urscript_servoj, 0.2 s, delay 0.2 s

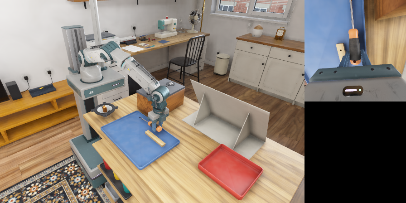R joints 5 66 22 59 -21 65 17, 708 88 38, -10 0 -99, 2 100 0, 33. Torso joints 553. Base. Camera 1314 -453 718, -65 54 -53, 64 77 0
servoj([0.0792, 1.1483, 0.3910, 1.0228, -0.3613, 1.1307, 0.3026])
rq_move(178)
set_torso([0.553])
set_base([0.000, 0.000, 0.0000])

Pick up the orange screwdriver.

servoj([0.1133, 0.9345, 0.3745, 1.3758, -0.3990, 0.8214, 0.3861])
rq_move(184)
set_base([0.000, 0.000, 0.0002])
